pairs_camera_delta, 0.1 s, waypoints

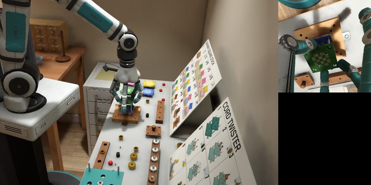R -50 23 1123, -2 87 49, 98 -9 20, 54, tips 0 -36 146, 89 -28 145, 20 28 146, -21 28 147, -90 -29 145. Base. Camera 658, 3 -87 -49

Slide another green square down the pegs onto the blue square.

position x=+0 y=+2 z=+1 rotation rx=-0.1 ry=+0.4 rz=+0.7 grip=-15 thumb thumb_x=+0 thumb_y=+6 thumb_z=-2 index index_x=+0 index_y=+0 index_z=+0 middle middle_x=-3 middle_y=-3 middle_z=-2 ring ring_x=+4 ring_y=-7 ring_z=-2 little little_x=+0 little_y=+0 little_z=+0 | base forward=+1 left=+0 turn_left=+0.0
